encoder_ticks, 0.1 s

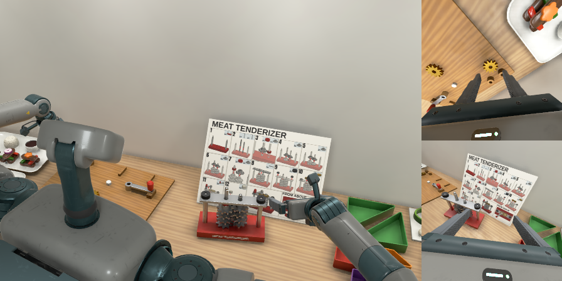R joints 96 77 -99 128 -111 31 -156, 608 -272 228, 65 53 -55, 63 -78 0, 128. L joints 82 80 -91 90 -85 61 -17, 591 594 71, 31 -15 -94, 42 91 -1, 64. Torso joints 730. Base. Camera -460 -565 1169, 73 39 -57, 49 -87 2
3138,2920,919,3502,784,2406,269,128,2982,2959,1009,3069,1077,2746,1857,64,730,0,0,2048

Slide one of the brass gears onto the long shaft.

3138,2920,920,3502,784,2406,269,128,2963,2956,1003,3065,1073,2721,1857,64,730,0,0,2048
